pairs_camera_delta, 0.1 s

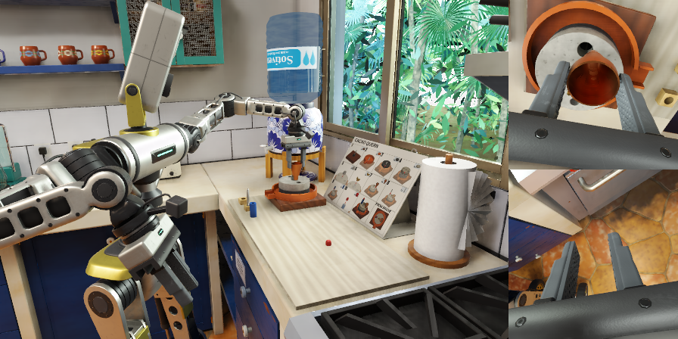R -111 198 556, 53 82 20, -5 26 -96, 31. L 168 -20 1357, 3 96 26, -95 10 -28, 47. Base. Camera 531, -4 -96 -27

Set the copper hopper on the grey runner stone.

R: position x=+0 y=+0 z=+0 | L: position x=+11 y=+1 z=+3 rotation rx=+0.0 ry=+0.2 rz=-0.4 grip=-6 | base forward=+0 left=+0 turn_left=+0.0
